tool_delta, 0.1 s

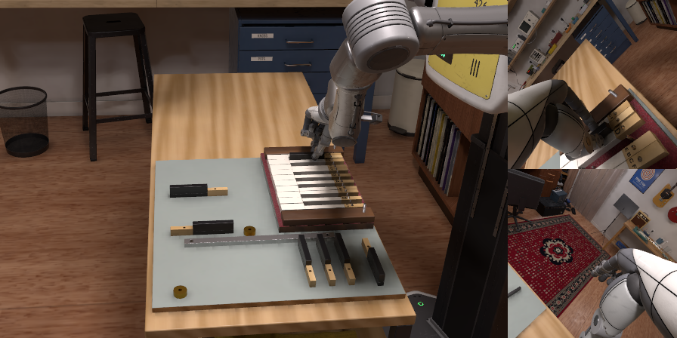R -97 307 1445, 0 100 0, -93 0 -37, 104, tips 9 -10 133, 25 112 135, 7 113 135, -11 113 131. L 168 749 1360, -20 98 3, 13 6 -99, 0, tips 17 -40 134, 18 -62 135, 7 -48 68, -11 -46 60. Camera 810, 2 51 86, 100 -3 0

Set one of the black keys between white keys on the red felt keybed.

R500500500500500500500 L500500500t500501500i500499500m500501500r500501500
